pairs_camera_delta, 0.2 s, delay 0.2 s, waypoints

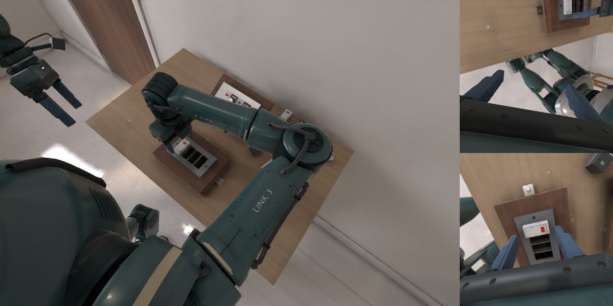R -147 -36 632, -3 43 90, 63 -69 36, 64. L -404 -107 551, 36 68 64, 40 51 -76, 110. Base. Camera 647, 2 -44 -90

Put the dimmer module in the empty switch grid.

R: position x=+54 y=-21 z=-13 rotation rx=+0.1 ry=-5.8 rz=-12.3 | L: position x=+0 y=+0 z=+0 rotation rx=+0.2 ry=-0.4 rz=-0.1 | base forward=-1 left=+0 turn_left=+0.0
